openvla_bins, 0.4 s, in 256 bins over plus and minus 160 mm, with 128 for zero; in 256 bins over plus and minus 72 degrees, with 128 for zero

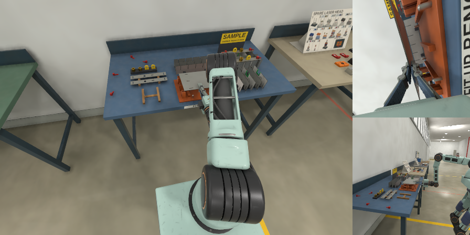R 149 -193 936, -20 -80 57, -1 59 81, 2. Base. Camera 726, 0 -59 -81

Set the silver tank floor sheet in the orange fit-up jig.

136 125 130 128 128 128 1 128 128 128
